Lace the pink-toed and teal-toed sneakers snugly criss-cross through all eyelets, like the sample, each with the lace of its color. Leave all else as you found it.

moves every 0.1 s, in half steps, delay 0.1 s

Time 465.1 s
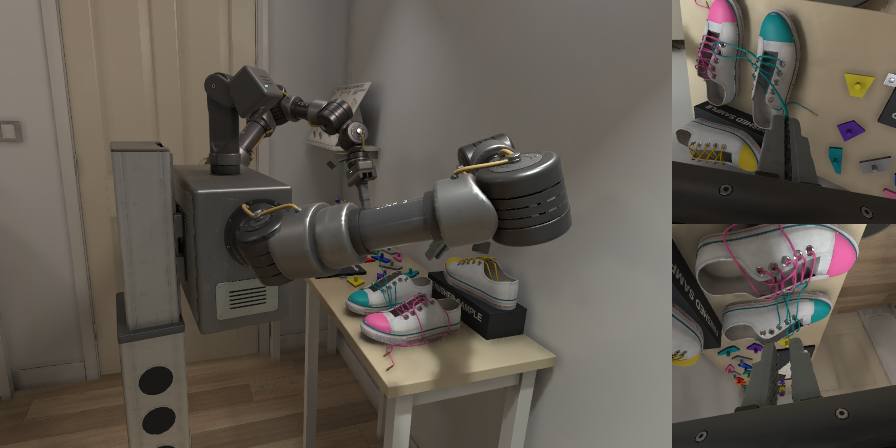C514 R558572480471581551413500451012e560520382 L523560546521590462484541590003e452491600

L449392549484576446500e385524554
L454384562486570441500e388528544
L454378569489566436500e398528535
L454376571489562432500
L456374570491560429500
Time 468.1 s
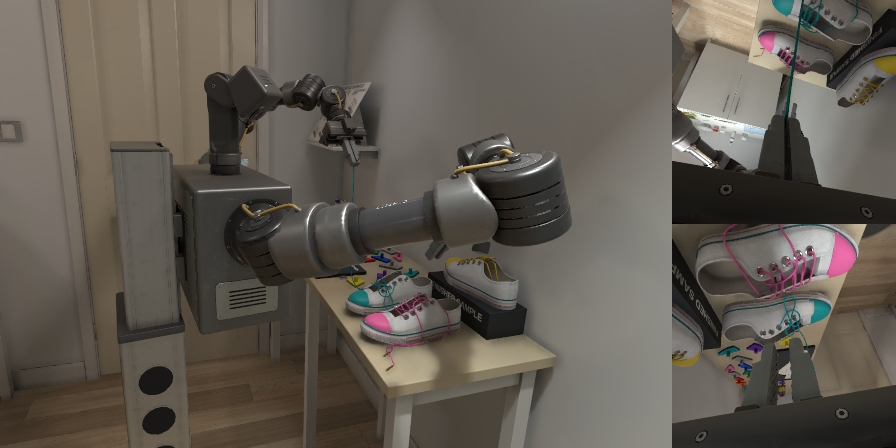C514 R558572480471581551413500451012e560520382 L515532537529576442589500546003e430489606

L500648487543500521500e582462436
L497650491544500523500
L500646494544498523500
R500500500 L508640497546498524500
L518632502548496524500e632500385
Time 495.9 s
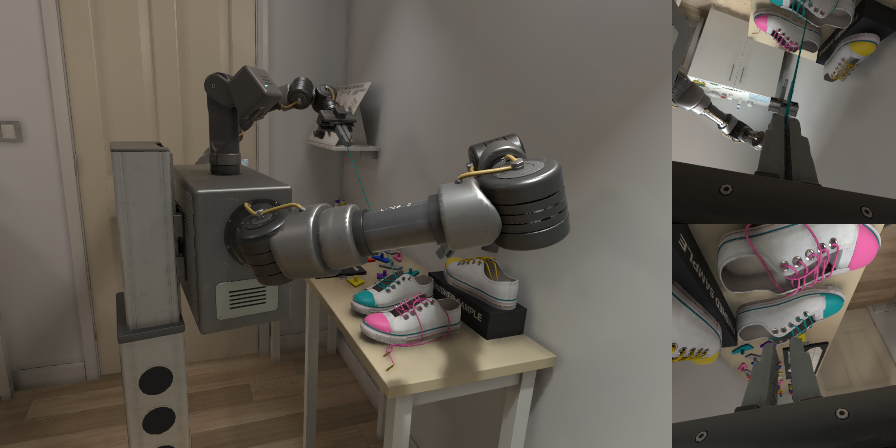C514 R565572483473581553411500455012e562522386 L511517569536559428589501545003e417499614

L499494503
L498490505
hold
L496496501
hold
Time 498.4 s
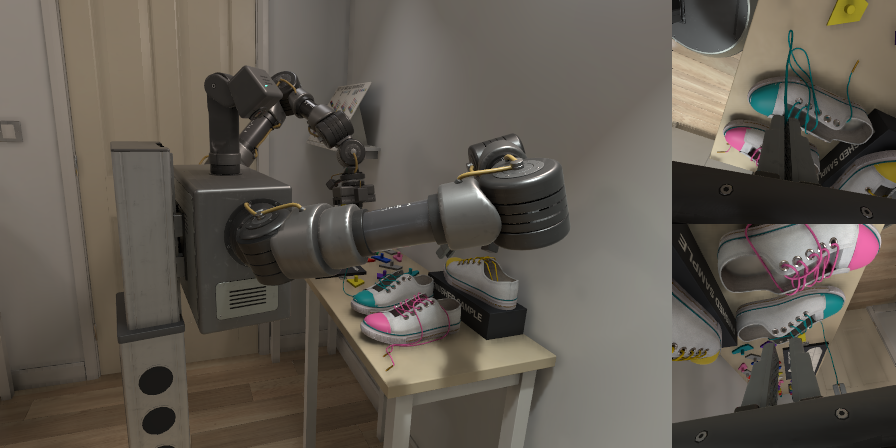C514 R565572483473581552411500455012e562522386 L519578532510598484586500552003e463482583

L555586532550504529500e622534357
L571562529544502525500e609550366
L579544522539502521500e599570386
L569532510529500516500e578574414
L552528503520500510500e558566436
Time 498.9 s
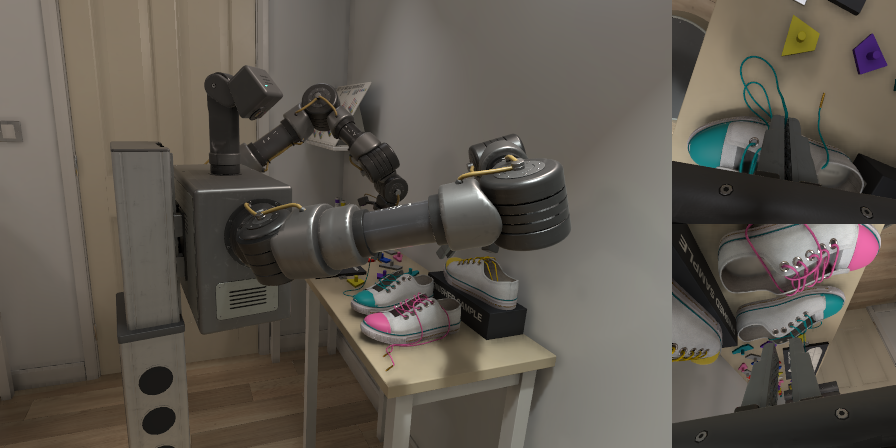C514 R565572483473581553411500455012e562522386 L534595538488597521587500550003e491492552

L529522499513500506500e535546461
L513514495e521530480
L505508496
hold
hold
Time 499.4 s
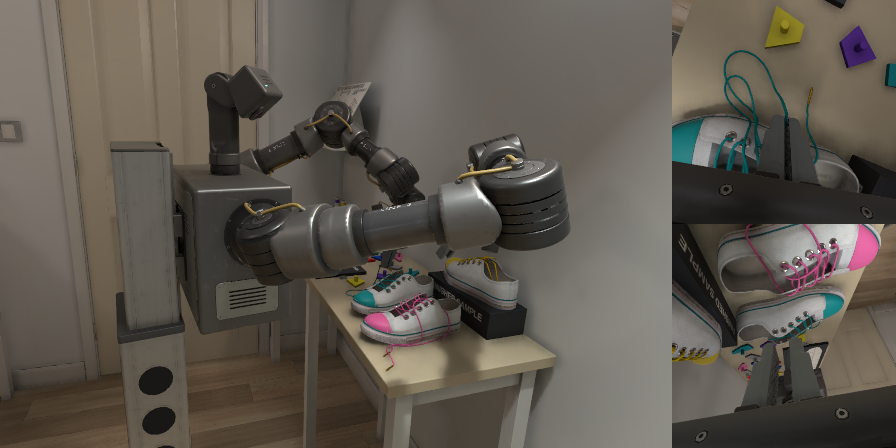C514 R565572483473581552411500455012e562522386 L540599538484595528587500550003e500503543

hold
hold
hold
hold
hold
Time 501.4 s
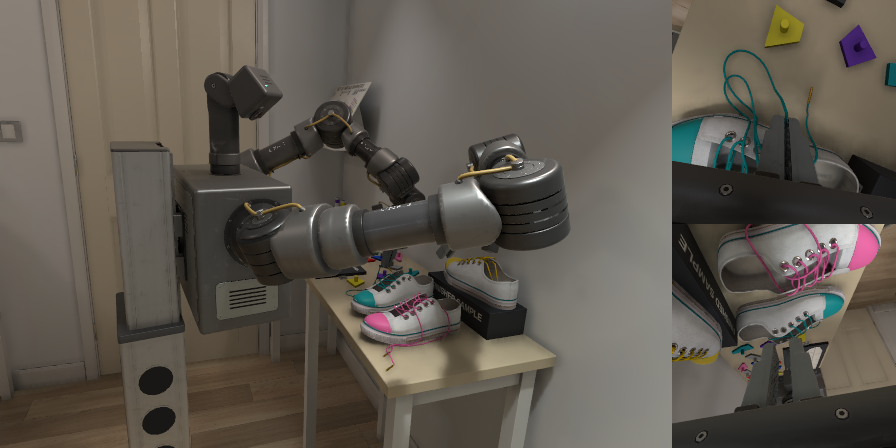C514 R565572483473581553411500455012e562522386 L540599538484595528587500550003e500503543

hold
hold
hold
hold
hold
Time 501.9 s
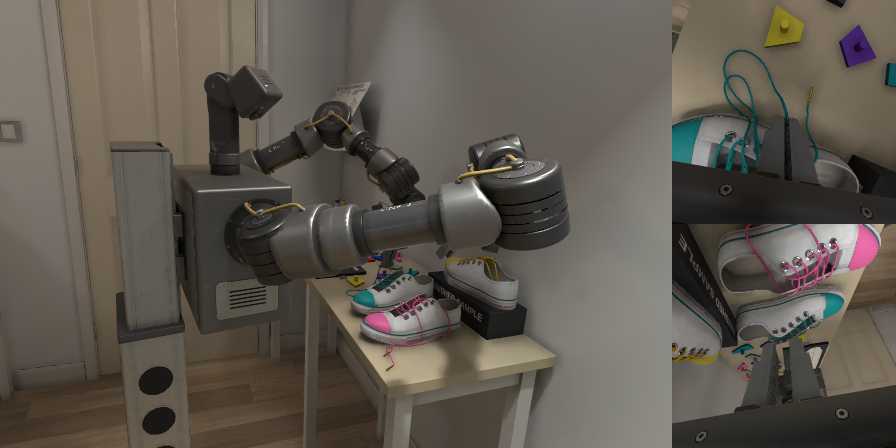C514 R565572483473581553411500455012e562522386 L540599538484595528587500550003e500503543

hold
hold
hold
hold
hold
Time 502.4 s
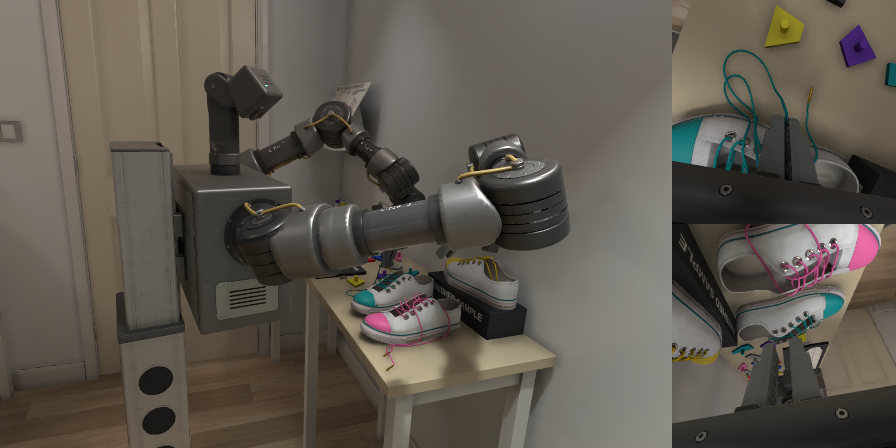C514 R565572483473581553411500455012e562522386 L540599538484595528587500550003e500503543

hold
hold
hold
hold
L501502497502498499509
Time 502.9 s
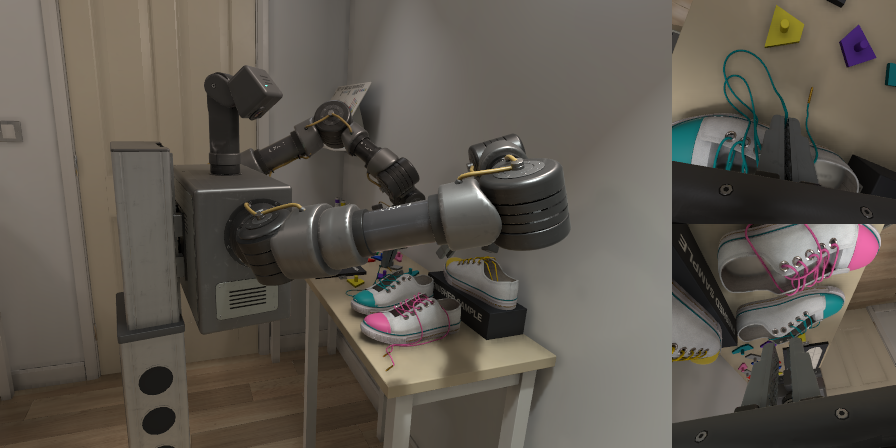C514 R565572483473581553411500455012e562522386 L540599538484595528587500550003e500503543

L502504495503498501500e508514497
L504504492e510518499
L505504490e508516499
L507504489
L505506490
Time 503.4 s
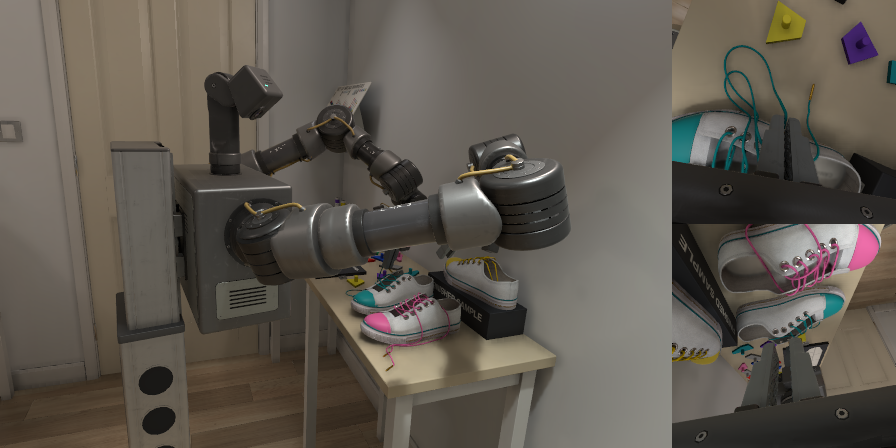C514 R565572483473581552411500455012e562522386 L541600536483594529586500551003e502505542

L505504490
L505504490497500499500
L504506492486500490500
L503508497475500481500
L500506500466500476500
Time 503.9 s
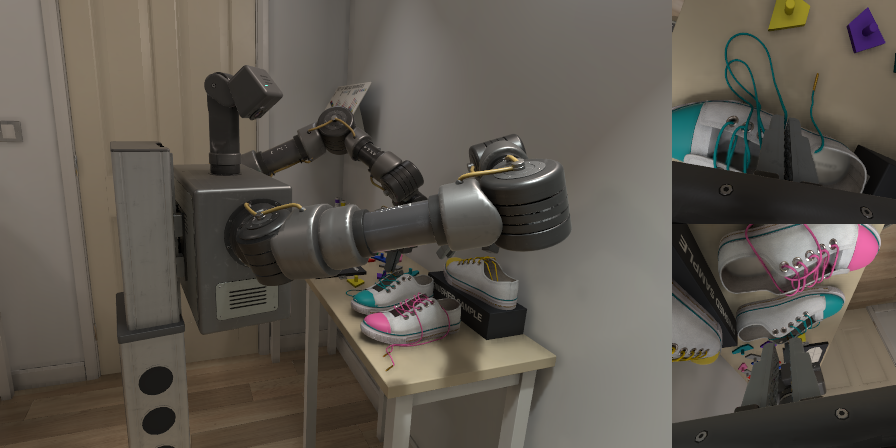C514 R565572483473581553411500455012e562522386 L542602533487596524586499551003e502507543

R498500505 L500506500464500476500
R494506513499498498500 L501504497464500476500
R489514523497498497500 L502504495464502476500
R479524545494498494500 L502504495466502476500
R472534567491498492500 L501502497466502476500
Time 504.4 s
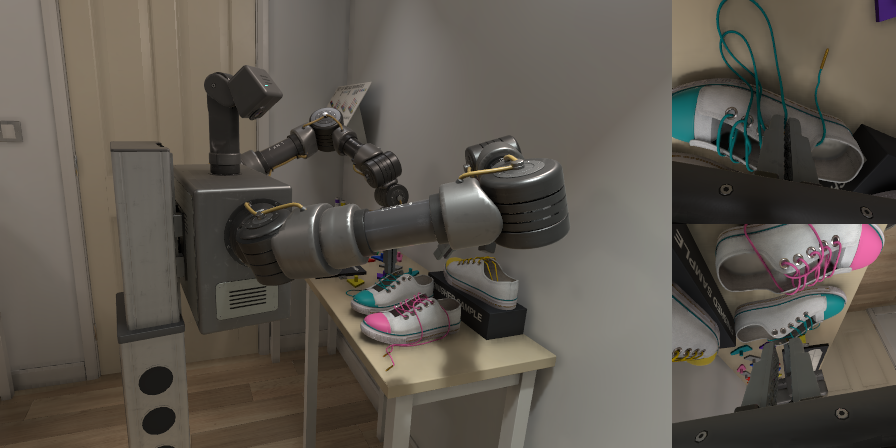C514 R563574486474582551411501454012e563522388 L542603533507600496586496551004e495507571

R465542584490496489500 L499502498464502476509
R463546589490496489500 L501502497464502476500
R459548592490496489500 L501502497465502478500
R459548592488498489500e505492621 L501500497465504478500
R463546589488498489500e497490621 L501500497463504479500
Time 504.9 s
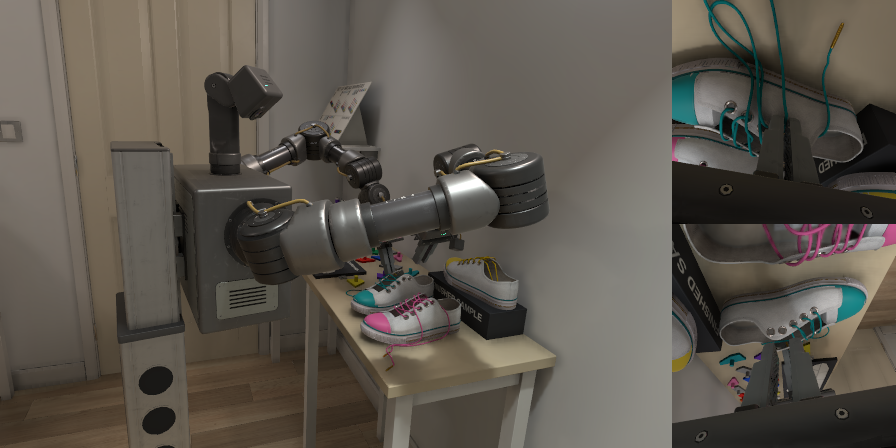C514 R555584506480588543413504451012e568522411 L543604532526591468586494551004e484517594

R464542582490496489500 L501500497466502480500
R474532560493498492500 L499500498477500487500
R483520536496498495500
hold
R498502501
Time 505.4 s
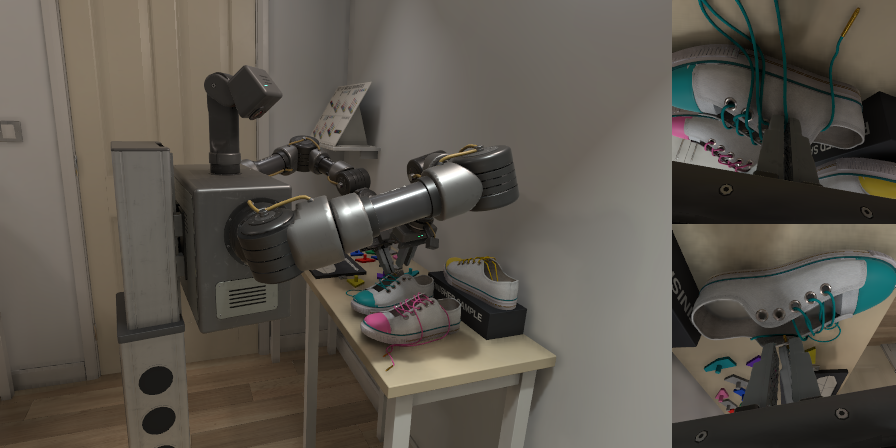C514 R548592522485592537414506449012e566521434 L543604532535580451586494551004e475528607

hold
hold
hold
hold
L500500500
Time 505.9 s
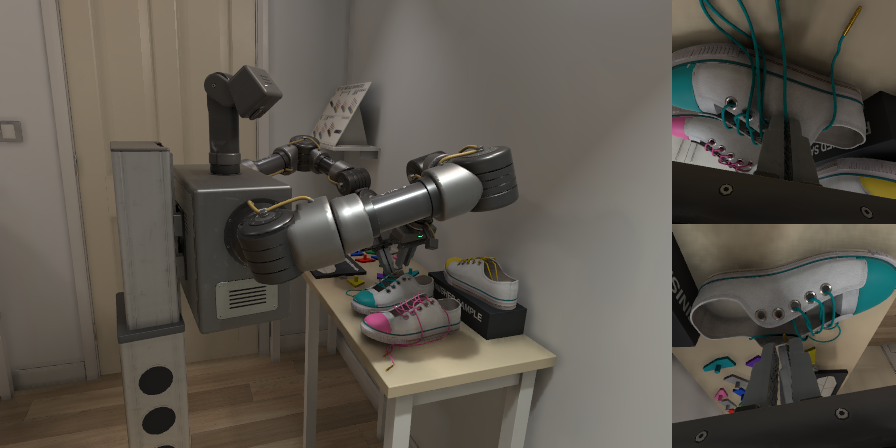C514 R548592522485592537414506449012e566521435 L543604532535580451586494551004e475528607

hold
hold
hold
hold
hold
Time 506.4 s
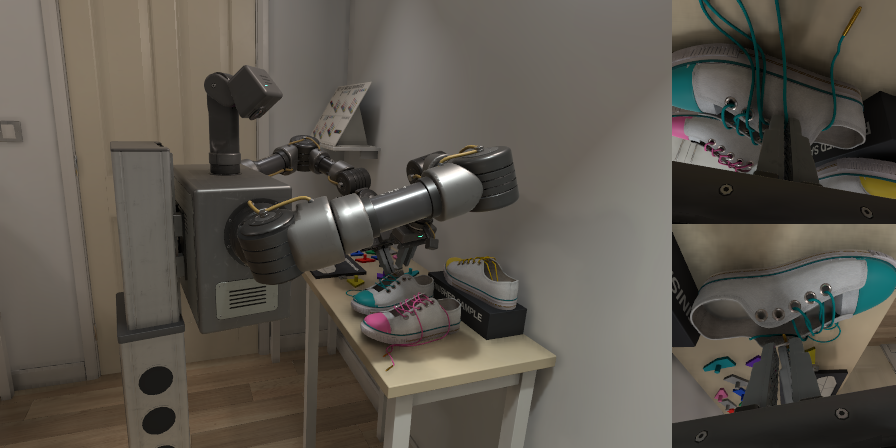C514 R548592522485592537414506449012e566521435 L543604532535580451586494551004e475528607

hold
hold
hold
hold
hold
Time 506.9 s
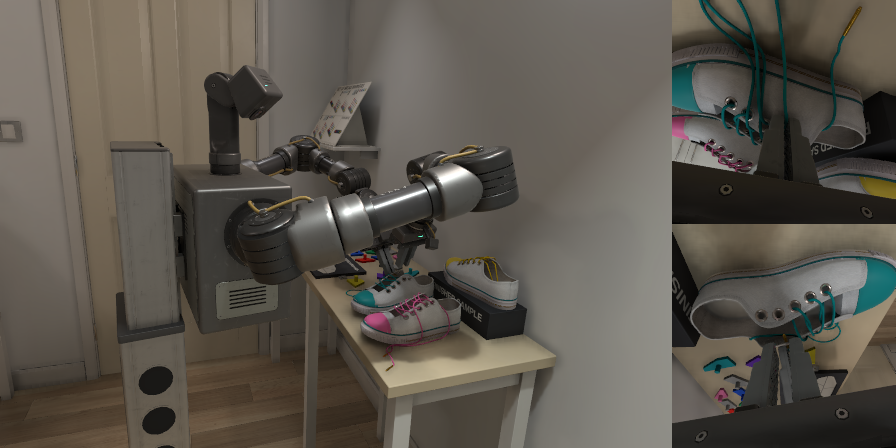C514 R548592522485592537414506449012e566521435 L543604532535580451586494551004e475528607

hold
hold
hold
hold
hold
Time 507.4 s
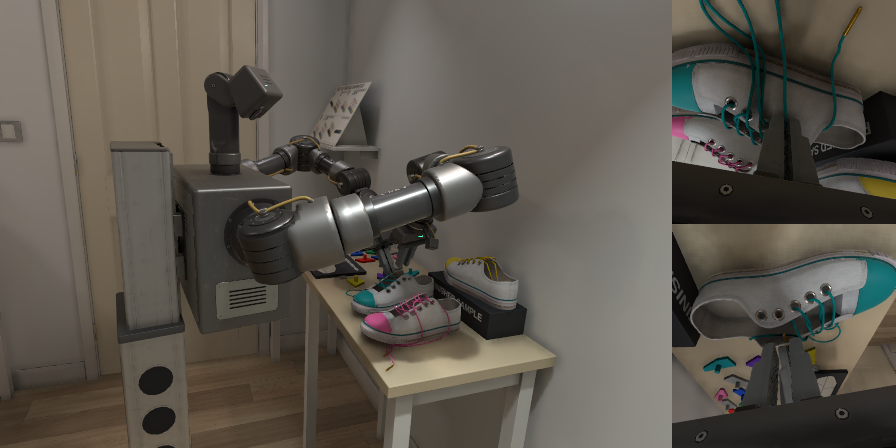C514 R548592522485592537414506449012e566521435 L543604532535580451586494551004e475528607

hold
hold
hold
hold
hold
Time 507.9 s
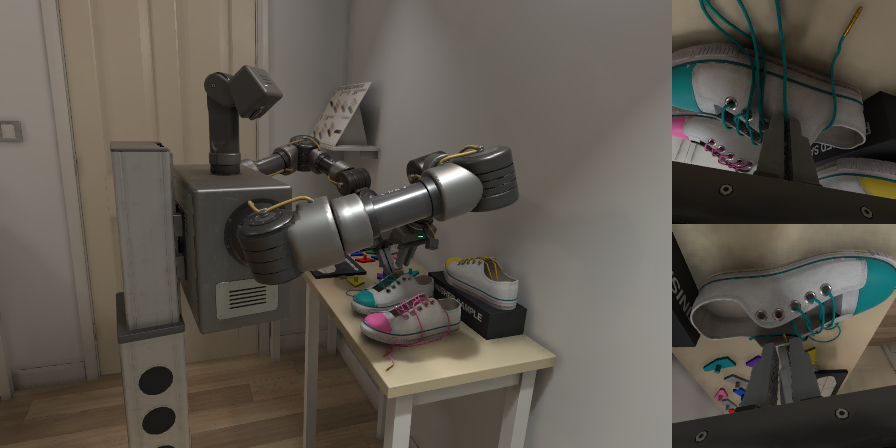C514 R548592522485592537414506449012e566521435 L543604532535580451586494551004e475528607

hold
hold
hold
hold
hold
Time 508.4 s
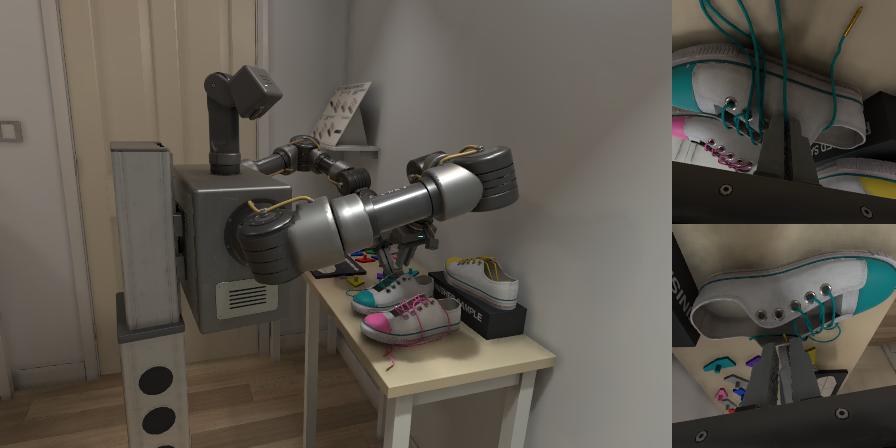C514 R548592522485592537414506449012e566521435 L543604532535580451586494551004e475528607

hold
hold
hold
hold
hold
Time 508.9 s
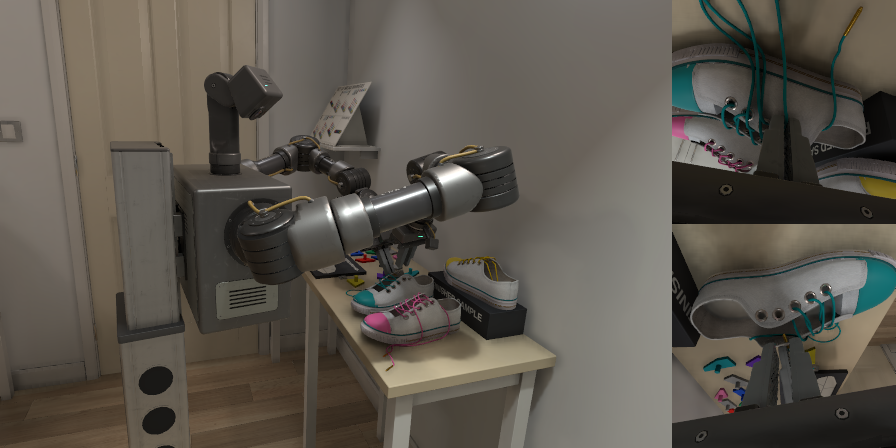C514 R548592522485592537414506449012e566521435 L543604532535580451586494551004e475528607

hold
hold
hold
hold
hold
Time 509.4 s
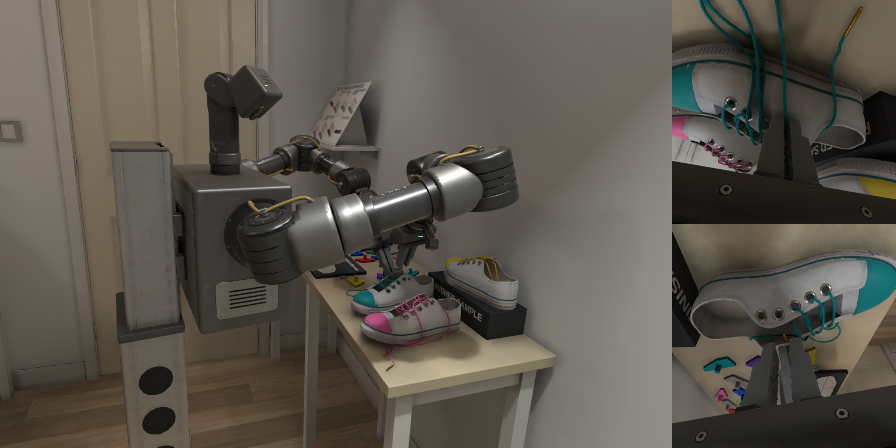C514 R548592522485592537414506449012e566521435 L543604532535580451586494551004e475528607

hold
hold
hold
hold
hold
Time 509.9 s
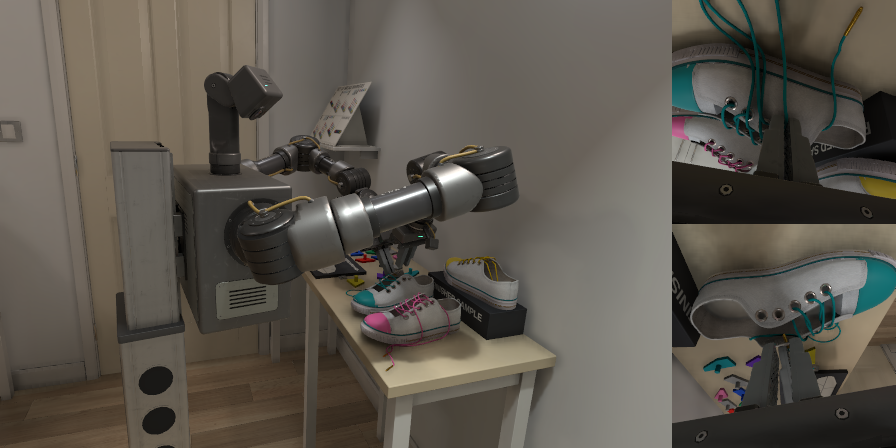C514 R548592522485592537414506449012e566521435 L543604532535580451586494551004e475528607

hold
hold
hold
hold
hold
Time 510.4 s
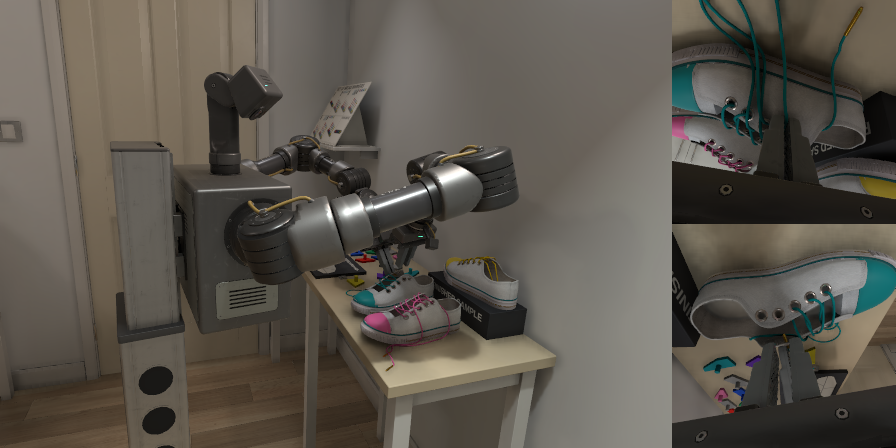C514 R548592522485592537414506449012e566521435 L543604532535580451586494551004e475528607

hold
hold
hold
hold
hold
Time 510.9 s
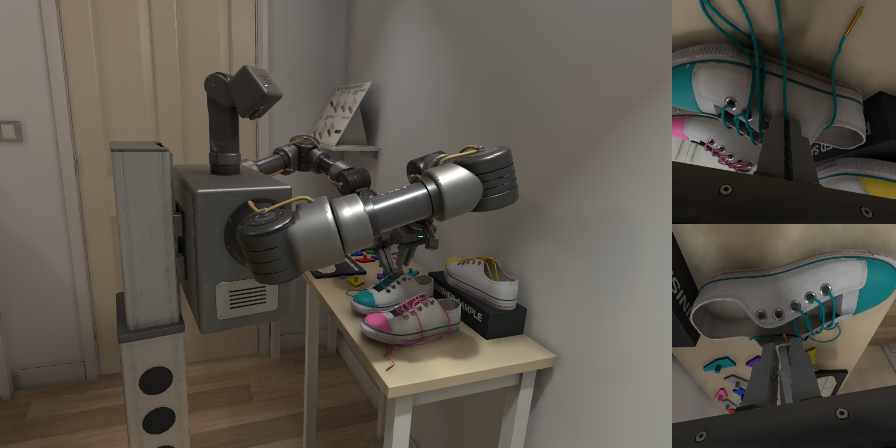C514 R548592522485592537414506449012e566521435 L543604532535580451586494551004e475528607

hold
hold
hold
hold
R497520510498502501500
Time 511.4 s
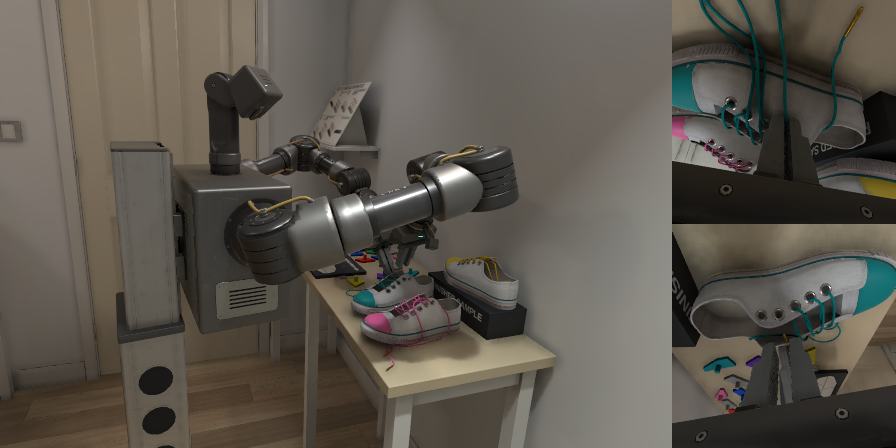C514 R548592522485592537414506449012e566521435 L543604532535580451586494551004e475528607

R495540516
R493550522
R494546519500502500500
R494532513
R496522508
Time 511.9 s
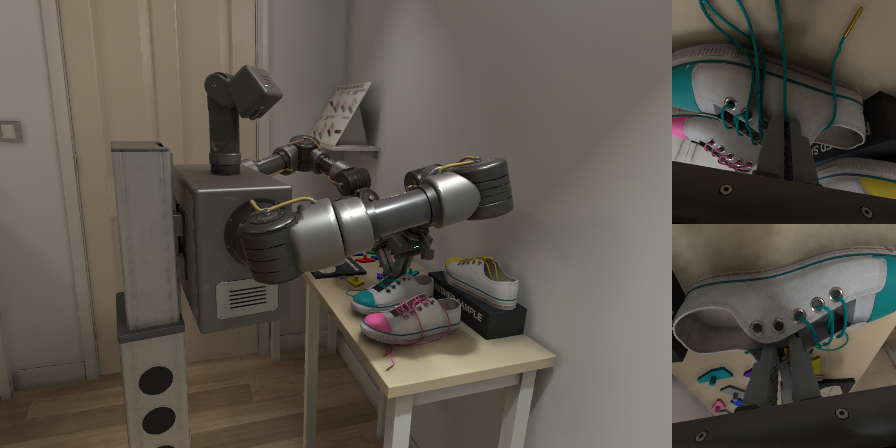C514 R547602526485592536413505450012e567526440 L543604532535580451586494551004e475528607

R498510505
R499506503
hold
hold
R499500498500500500488
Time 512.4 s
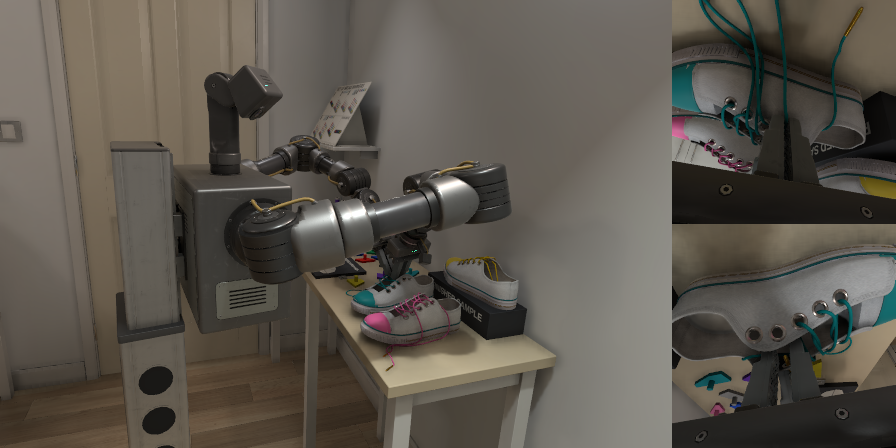C514 R547604526485592536413505450012e567528441 L543604532535580451586494551004e475528607

hold
R500500500
hold
hold
hold
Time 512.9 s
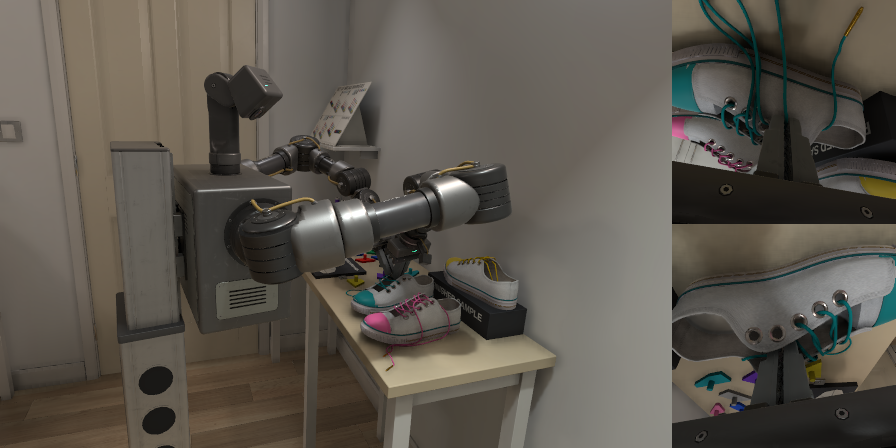C514 R547604526485592536413505450002e567529441 L543604532535580451586494551004e475528607

R500498500500500500509 L500500500500500500510
L500500500500500500509
hold
R500500500
L498496501
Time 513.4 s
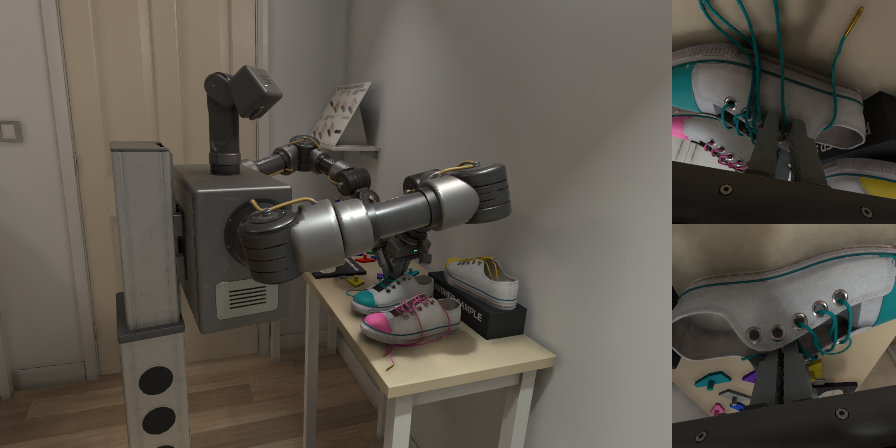C514 R547604526485592536413505450003e567528441 L543604532535580451586494551013e475528607

L496488506
R501502497495502498500 L493474517
R502506493487506494500 L490456533
R501512491473510490500 L493438549e455460517
R501516489461514486509e459460586 L500426563e451456517
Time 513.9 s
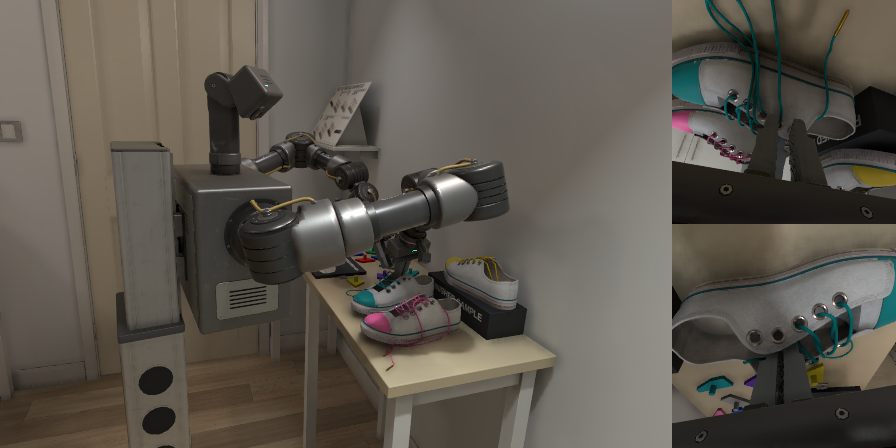C514 R547604525488594532412505452003e566527443 L542598536535580451586494551013e472525608

R501516491454514484500 L504430562e458460512
R504516494455514486500 L504446549
R505516496465510491500e448480583 L503468528
L505486513
R503502497495502498500 L503496501500502500500
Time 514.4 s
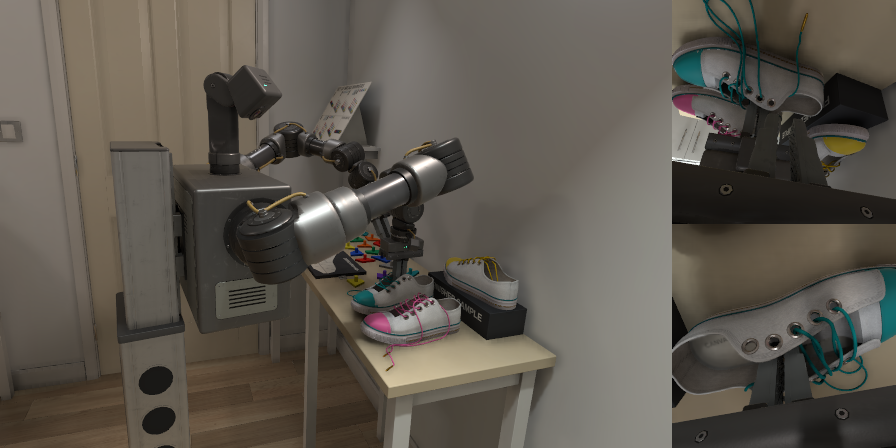C514 R547608524499600501408500461003e555520464 L542585548535580451586494551013e463518611

hold
hold
hold
hold
L500500500
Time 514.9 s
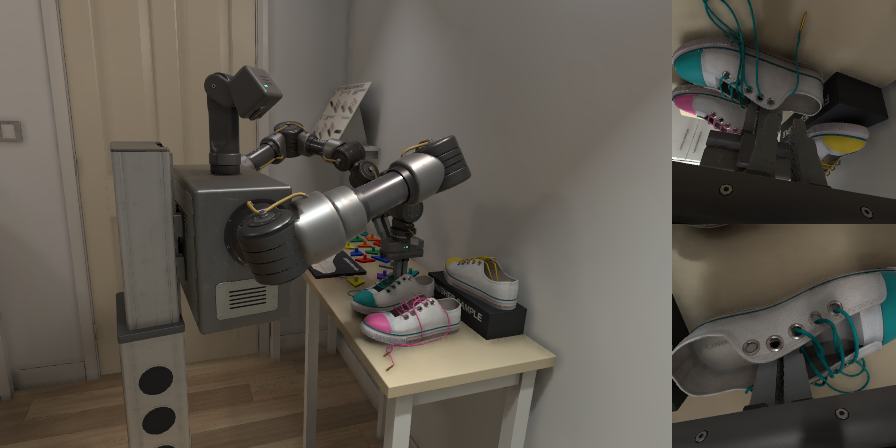C514 R548608524500600500408500461003e553519466 L542585548535580451586494550013e463517611

R500498500500500500490 L500500500499498503500
L495496504494488508500
R500500500497500499500 L488492508489474517500
R506504498485500494500e471488538 L475484515480454528500
R514506497471500489500e440480571 L466478518474438541500
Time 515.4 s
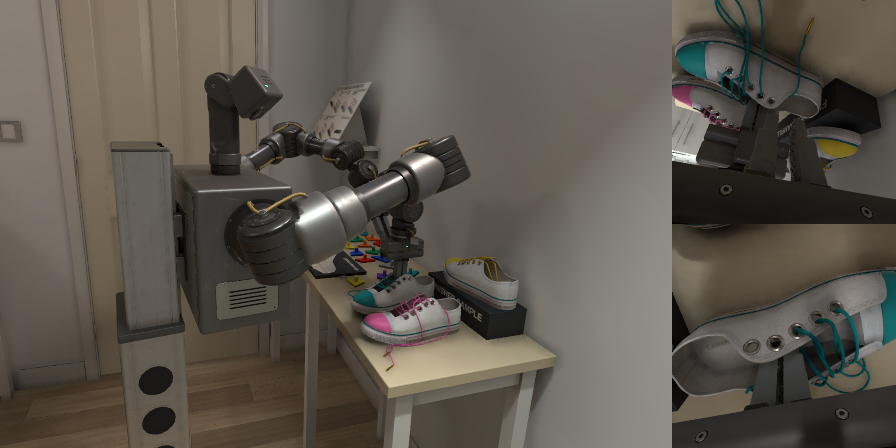C514 R548608524500600499408500461002e553519466 L541584549534580450580503560013e462518612

R525506500463496483500e417486596 L462476524470428548500
R533504504462490481500 L460474526469424551500
R540498512477486487500 L462476524468424549500
R541494522494484496500 L463474521468424549500
R540492524515474506500 L463474521469424551500e460496514
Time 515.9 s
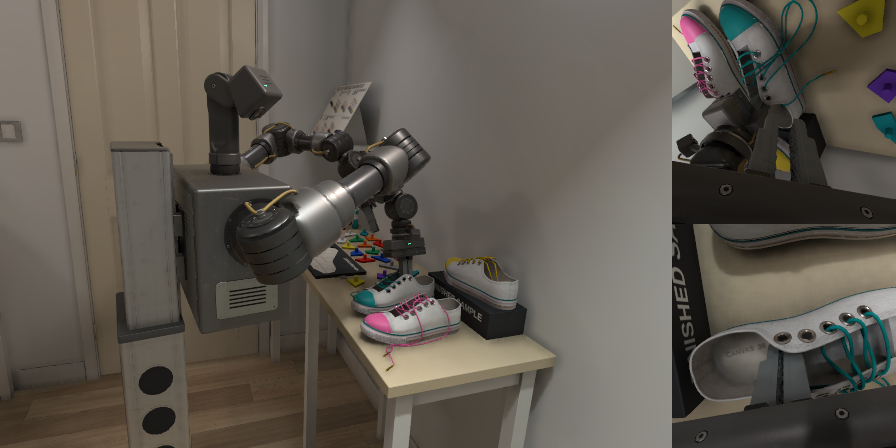C514 R555609525512596475411500455002e537518485 L532578555533580450524544587013e453518616

R536492524525460511500 L463474521469424553500e461492511
R529488522533446510500 L463474521471424550500
R521486518532432508500 L463474521471424550500
R513486514524418502500 L461474522471422550500
R510490509509408497500 L461474522469422553500
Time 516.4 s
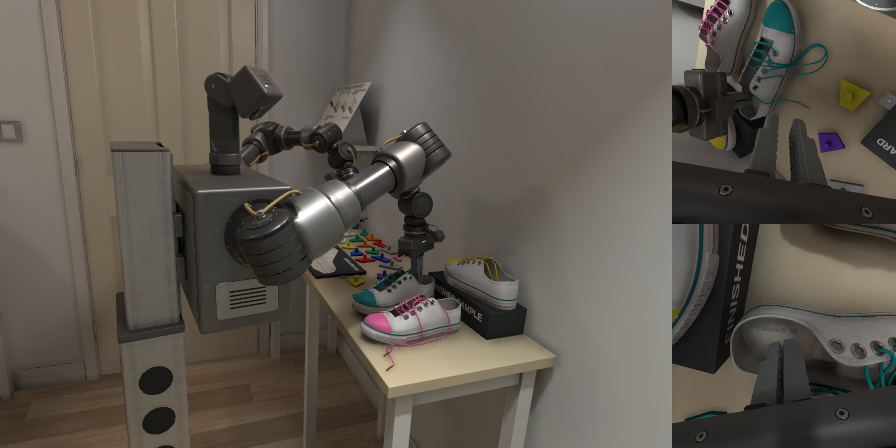C514 R562606530511599500436507423002e545514475 L523572560531581450450559564013e443518620

R505494509499402490500 L462476524471422552500
R503496508493400485500 L462476526471424552500e461496509
R503496508490398482500e492486501 L460476524471424552500e461494505
R504494505490400482500e499494496 L461474522473422551500
R504496505488402483500e501498497 L463476521473424551500
